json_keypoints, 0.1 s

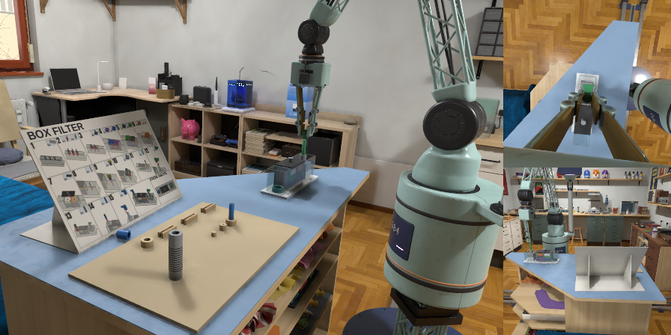R 360 -362 196, -2 -1 -100, -78 63 1, 22. Base. Camera 751 1013 465, -14 -95 -29, -99 13 6
{"arm": {"points": [362.3, -360.8, 315.6, 376.3, -374.8, 195.5, 343.8, -348.7, 195.9]}, "base": [0.0, 0.0, 0.000]}

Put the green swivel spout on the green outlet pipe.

{"arm": {"points": [362.1, -360.8, 310.6, 371.9, -370.1, 190.5, 348.9, -351.5, 190.8]}, "base": [0.1, 0.1, 0.000]}
